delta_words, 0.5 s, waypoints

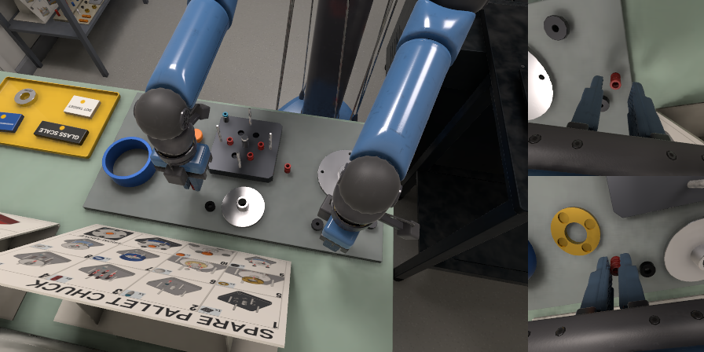R -156 602 298, -1 100 0, 98 1 -21, 13. L 130 601 182, 0 100 0, -53 0 -85, 32. Base. Camera 659, -1 89 46, 100 1 0

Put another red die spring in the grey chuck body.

R right 73 up 27 away 70 tipaway 0 close 13 L right 0 B500500500
